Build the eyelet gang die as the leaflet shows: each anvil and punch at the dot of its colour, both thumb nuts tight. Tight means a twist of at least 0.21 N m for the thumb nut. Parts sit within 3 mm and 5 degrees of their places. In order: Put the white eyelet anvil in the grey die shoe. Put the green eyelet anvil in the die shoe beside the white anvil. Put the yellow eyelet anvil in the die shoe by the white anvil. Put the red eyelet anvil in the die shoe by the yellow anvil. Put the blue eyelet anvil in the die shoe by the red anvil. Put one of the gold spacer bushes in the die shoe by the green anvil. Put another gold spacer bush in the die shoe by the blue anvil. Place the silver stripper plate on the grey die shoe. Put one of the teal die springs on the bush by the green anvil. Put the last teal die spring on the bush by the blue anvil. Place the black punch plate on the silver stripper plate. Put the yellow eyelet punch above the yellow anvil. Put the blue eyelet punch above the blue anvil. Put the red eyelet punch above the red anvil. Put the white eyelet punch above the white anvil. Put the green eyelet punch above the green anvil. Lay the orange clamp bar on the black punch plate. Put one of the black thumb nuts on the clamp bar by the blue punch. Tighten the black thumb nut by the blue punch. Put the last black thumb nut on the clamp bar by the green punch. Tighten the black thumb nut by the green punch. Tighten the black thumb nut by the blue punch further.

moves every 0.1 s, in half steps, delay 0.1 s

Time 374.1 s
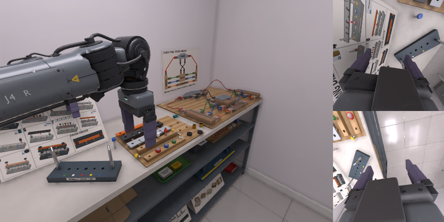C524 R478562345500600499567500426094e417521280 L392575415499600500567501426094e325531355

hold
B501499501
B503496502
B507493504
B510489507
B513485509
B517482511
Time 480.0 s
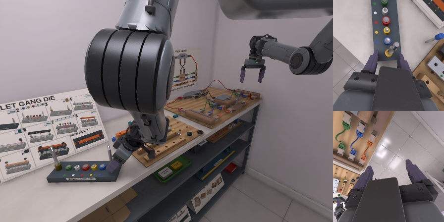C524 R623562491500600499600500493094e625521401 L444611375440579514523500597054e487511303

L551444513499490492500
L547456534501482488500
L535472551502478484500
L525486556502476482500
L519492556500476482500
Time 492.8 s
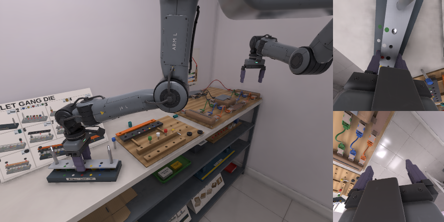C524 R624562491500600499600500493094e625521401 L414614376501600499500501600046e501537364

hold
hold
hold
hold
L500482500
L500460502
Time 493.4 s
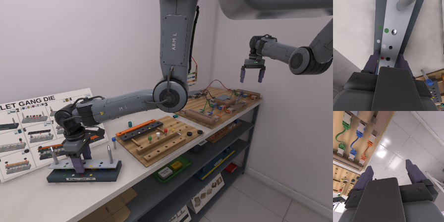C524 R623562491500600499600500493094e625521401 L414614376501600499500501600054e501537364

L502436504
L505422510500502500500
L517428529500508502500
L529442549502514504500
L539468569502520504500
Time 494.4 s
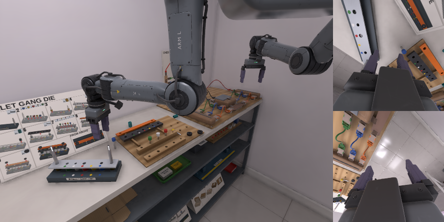C524 R623562491500600499600500493094e625521401 L429593404493600502527500596054e510536356

L542498582503522506500
L538500585503522506500
L534504587505524506500
L528506588505526506500
L518510589505526506500
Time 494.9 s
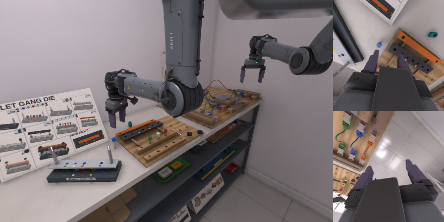C524 R623562491500600499600500493094e625521401 L438594425488599506546500589054e507536355

L511514591505526506500
L505518592507526505500
L503520590507526505500e468498545
L500520588505526506500
L500520588505526506500
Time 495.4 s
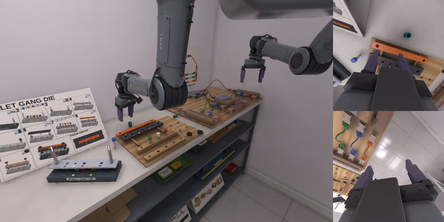C524 R624562491500600499600500493094e625521401 L440598450485598513567500575054e498536365

L500524588507526505500
L498530583507524505500
L493538557504514504500
L493546531502506502500
L495542513
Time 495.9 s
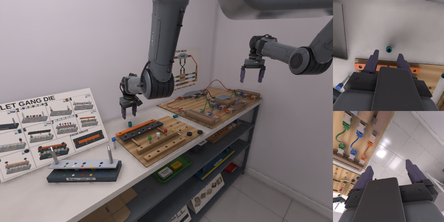C524 R623562491500600499600500493094e625521401 L439607470484597520579501561054e489534380

L496530504
L498516502
hold
hold
hold
L500510498500500498482
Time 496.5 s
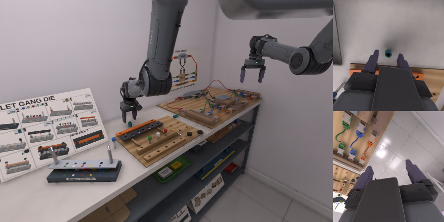C524 R623562491500600499600500493094e625521401 L438613471484597520580501560054e487532383

L502520500
L502526502
L500526502
L500520502
L500514500
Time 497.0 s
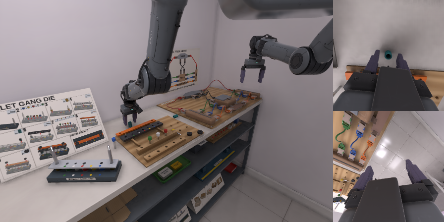C524 R623562491500600499600500493094e625521401 L439618471485597520580500560042e487532386

hold
L500502500
hold
hold
L500500500500500500464
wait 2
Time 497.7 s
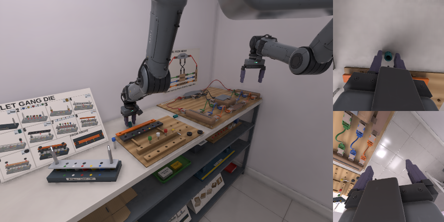C524 R623562491500600499600500493094e625521401 L439620471485597520580500560036e486531387

hold
hold
hold
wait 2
L502480498
L504458496
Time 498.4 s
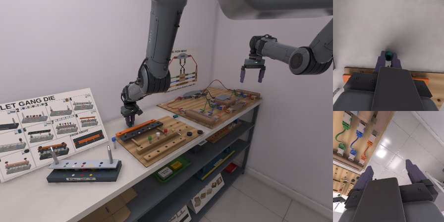C524 R623562491500600499600500493094e625521401 L439620471485597520580500560019e486531387

L505434493
L505416489
L503414470500496500500
L497426450500492500500
L493446430498488500500
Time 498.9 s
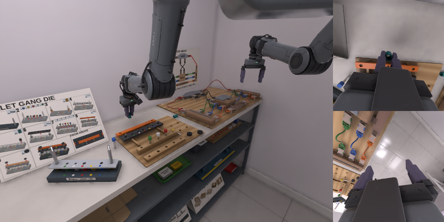C524 R623562491500600499600500493094e625521401 L440601468484597521579500561019e491534377

L488462417498484500500
L486470411500484500500
L484472411500484500500
L486470413500484500500
L486468413498482500500
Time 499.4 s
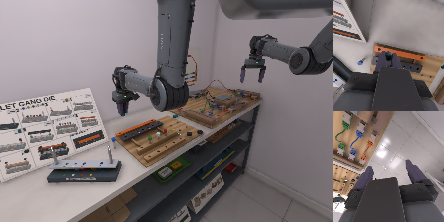C524 R623562491500600499600500493094e625521401 L437589446481597518570500571019e499537362

L486470411498482500500
L481474409500484500500
L476478412500484500500
L466482415498484500500
L450486422498484500500
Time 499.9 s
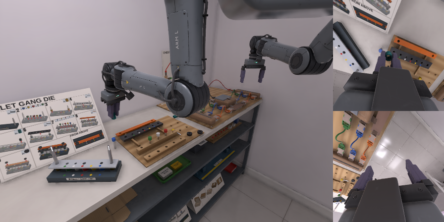C524 R624562491500600499600500493094e625521401 L432582421479597515558500582019e512536353

L439492429500486500500
L432494436500486500500
L428498439498488500500
L428498439498488502500
L432498436500488502500
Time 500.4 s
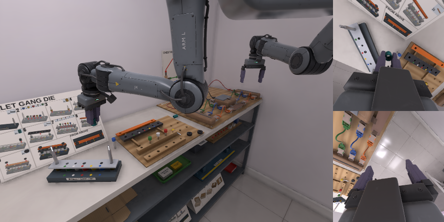C524 R624562491500600499600500493094e625521401 L416580402478597512547500588019e512536362

L434500436500488500500
L432500436500488500500
L427500433498488500500
L430500436498488500500
L443508449500490502500
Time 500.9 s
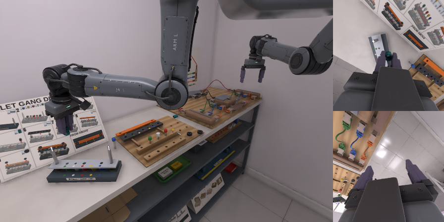C524 R623562491500600499600500493094e625521401 L397580384477597509536500593019e499536369

L461518466500492502500
L480526482
L493526495
L500516502
L502506502
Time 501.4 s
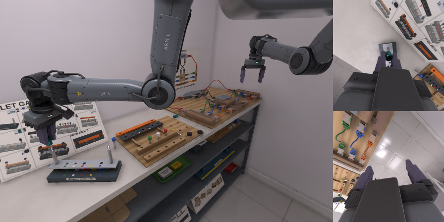C524 R623562491500600499600500493094e625521401 L388585375476597508531500595019e491536368

L500500500
hold
hold
L498500502
L496504504
L496506504
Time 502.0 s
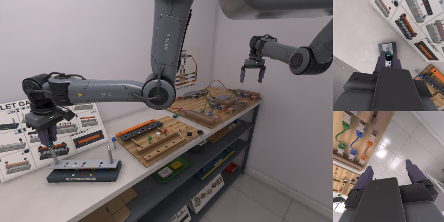C524 R623562491500600499600500493094e625521401 L387585376475597508531500595019e491536368

L498510502
L498512500
L498514500
L500514500
L502514500
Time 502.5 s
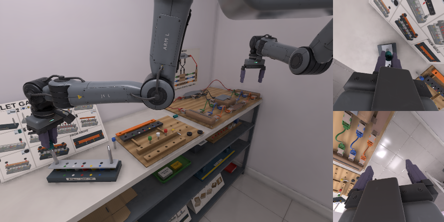C524 R623562491500600499600500493094e625521401 L387589376475597508531500595019e491536367

hold
hold
hold
L500504498
L500506498
L500508500
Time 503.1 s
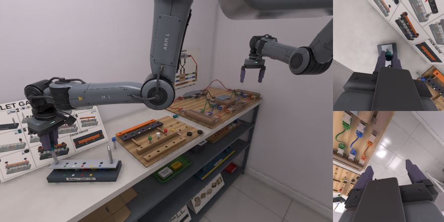C524 R623562491500600499600500493094e625521401 L387590376475597508531500595019e491536367

L500508502
L500508500
L498510500
L498514500
L498510500
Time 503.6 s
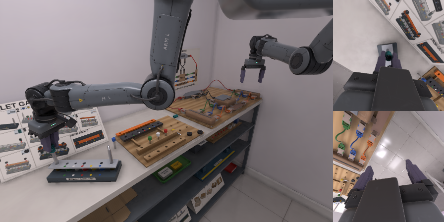C524 R624562491500600499600500493094e625521401 L387593376476597508531500595019e491536367

L498506500
hold
hold
L498508502
L498516502
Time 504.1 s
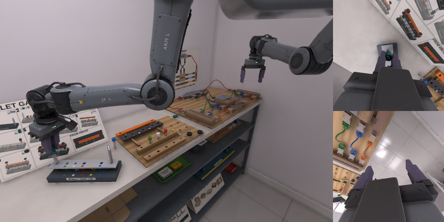C524 R624562491500600499600500493094e625521401 L387595376476597508531500595019e491536367

L498522500
L498526500
L498528500
L498528500
L498526500
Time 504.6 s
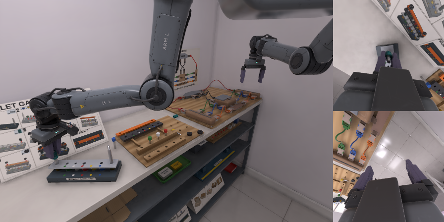C524 R624562491500600499600500493094e625521401 L387601376476597508531500595019e490536366

L498522502
L498518502
L498514502
L498510502
L498506502
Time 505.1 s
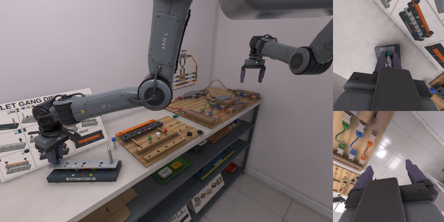C524 R624562491500600499600500493094e625521401 L387607376476597508531500595019e489535366

hold
hold
L498508502500500500519
hold
hold
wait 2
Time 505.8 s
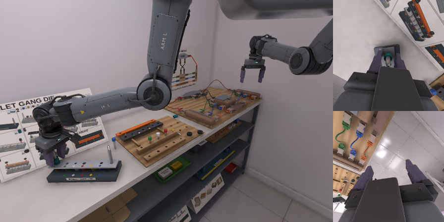C524 R623562491500600499600500493094e625522401 L387608376476597508531500595038e489535366

hold
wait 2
Le499500486
Le495500464
Le489498451
Le485494447
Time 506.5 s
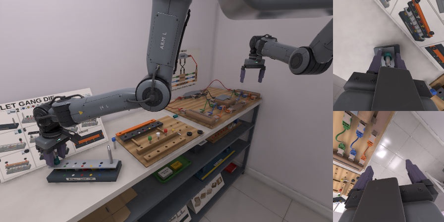C524 R623562491500600499600500493094e625521401 L387608376475597507531501595038e488535362

Le479490448
Le475488446
Le471486447
Le467480447
L498498500e463476445
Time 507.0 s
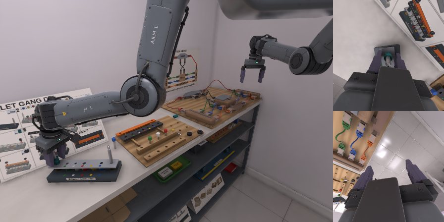C524 R623562491500600499600500493094e625521401 L387608376475597507531501595038e480531344

Le459470446
Le455466448
Le453460450
Le449456455
Le448452459
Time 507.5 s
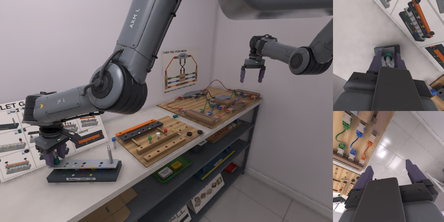C524 R623562491500600499600500493094e625521401 L387608376475597507531501595038e471524332

L502488500e463462467
L506468499
L510444499
L512424497
L520418504500504500500
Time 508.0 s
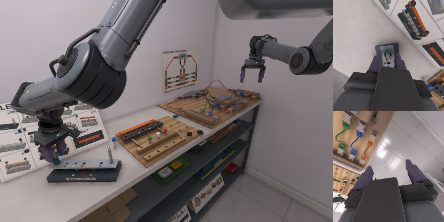C524 R624562491500600499600500493094e625521401 L388601376475597508531500595038e464516324

L534424521502512502500e508494483
L550448541502520502500
L561476552502524502500
L568494562504528504500
L570502564504530504500
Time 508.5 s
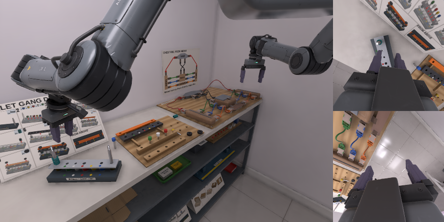C524 R623562491500600499600500493094e625521401 L399584383475596512543500590038e468516320

L570502564504530504500
L570502564504530504500
L570502562504530504500
L568500560504528504500
L568498560504528504500
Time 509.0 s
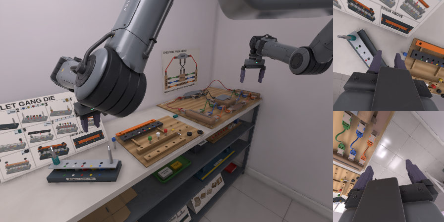C524 R623562491500600499600500493094e625521401 L418585401476594523567499574038e474519319

L568498562504530502500
L568500562504530502500
L566500564506528503500
L570502562504528504500
L574502559504530504500
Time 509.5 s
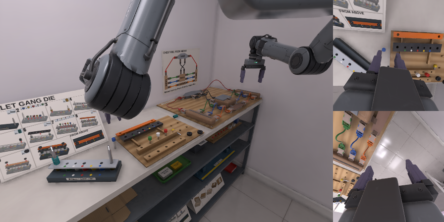C524 R623562491500600499600500493094e625521401 L437585418481593532584499553038e476521322

L570502560506530503500
L566504560506530501500
L562506560504530502500
L556510559504530502500
L551514555504532500500
